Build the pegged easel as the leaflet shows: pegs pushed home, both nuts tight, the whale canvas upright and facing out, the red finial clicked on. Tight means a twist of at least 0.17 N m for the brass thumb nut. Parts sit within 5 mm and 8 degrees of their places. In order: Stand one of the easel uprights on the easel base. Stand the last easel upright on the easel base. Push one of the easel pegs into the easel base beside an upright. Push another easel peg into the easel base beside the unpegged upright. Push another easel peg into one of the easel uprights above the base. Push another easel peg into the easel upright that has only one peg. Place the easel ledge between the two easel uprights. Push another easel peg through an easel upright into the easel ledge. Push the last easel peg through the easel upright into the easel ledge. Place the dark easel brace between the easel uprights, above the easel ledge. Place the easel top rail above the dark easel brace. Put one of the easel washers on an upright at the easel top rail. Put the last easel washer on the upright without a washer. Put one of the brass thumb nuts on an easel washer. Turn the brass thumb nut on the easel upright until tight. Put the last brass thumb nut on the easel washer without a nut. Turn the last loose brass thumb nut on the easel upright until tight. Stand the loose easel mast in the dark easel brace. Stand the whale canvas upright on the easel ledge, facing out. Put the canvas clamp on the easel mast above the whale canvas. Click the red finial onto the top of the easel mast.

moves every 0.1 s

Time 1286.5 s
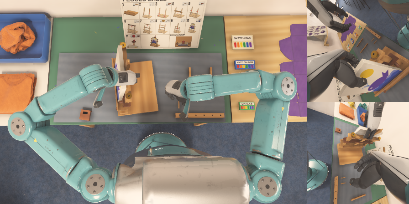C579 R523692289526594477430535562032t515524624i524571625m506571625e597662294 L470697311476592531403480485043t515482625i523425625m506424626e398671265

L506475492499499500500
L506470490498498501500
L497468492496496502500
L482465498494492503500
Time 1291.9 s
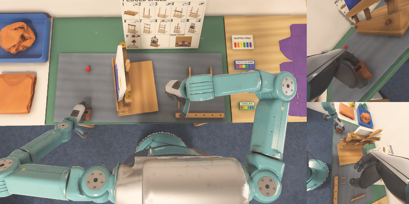C579 R523692289526594477430535562032t515524624i524571625m506571625e597662294 L409776286499600501486500401049t515486624i523422626m506422625e383672223

L524469527501507504500
L529467533501509505500
L528465536501510505500
L525463537501511504500
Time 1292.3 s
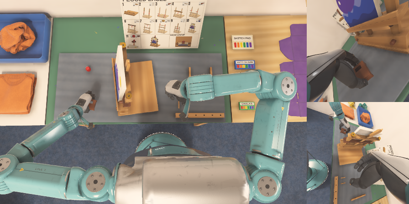C579 R523692289526594477430535562032t515524624i524571625m506571625e597662294 L419762299493600503475501403049t515486624i523422626m507422625e383671226

L523462537500512504500
L520460536500512504500
L518458535500512503500
L516456534500512503500
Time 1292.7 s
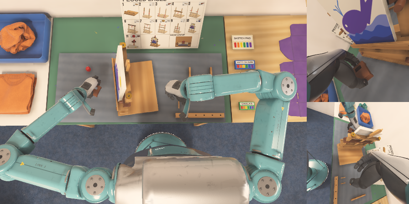C579 R523692289526594477430535562032t515524624i524571625m506571625e597662294 L428746314488599505459499409049t515486624i523422626m507422625e385670235

L514455533499513503500
L513454531498513503500
L512452529498514502500e509484527
L512450526498514502500
